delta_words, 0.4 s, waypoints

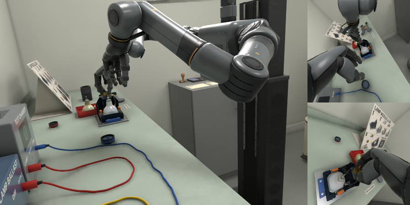R -231 203 1004, 0 100 -2, -88 1 48, 16, tips 15 31 123, 25 64 124, 6 63 123, -13 42 56. L -122 128 775, 0 100 0, 57 0 -82, 31, tips 16 -23 124, 26 -70 125, 6 -71 125, -13 -41 66. Base. Camera 322, -3 26 96, 99 10 0

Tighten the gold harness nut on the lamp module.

R left 1 up 1 away 1 tipaway 1 cw 26 open 1t500499500i500501500m500501500r500500501 L left 1 away 1 tipaway 0 open 1t500500500i500500500m500500500r500500500 B500500499
